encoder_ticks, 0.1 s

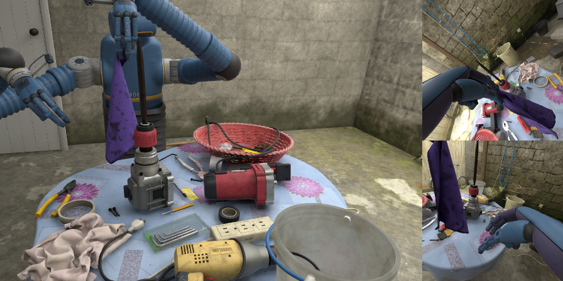R joints 85 53 -39 108 76 -66 49, 820 -240 903, 8 59 -80, 98 9 17, 35, tips 15 17 144, 24 67 142, 6 67 142, -9 31 71. L joints 120 13 -60 85 49 -104 60, 855 -62 1093, 20 1 -98, -98 -5 -20, 0, tips 14 -35 144, 24 -46 143, 5 -46 143, -9 -36 57. Torso joints 101. Camera 1753 -85 1203, -88 28 -38, 28 96 4
3010,2647,1606,3272,2914,1296,2610,35,15,17,144,24,67,142,6,67,142,-9,31,71,3417,2197,1360,3016,2604,867,2725,0,14,-35,144,24,-46,143,5,-46,143,-9,-36,57,101

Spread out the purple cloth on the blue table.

3031,2630,1592,3278,2870,1270,2677,34,15,17,144,24,67,142,6,66,142,-9,31,71,3470,2195,1280,2996,2631,838,2831,0,17,-57,141,21,-36,138,5,-36,137,-9,-36,57,102
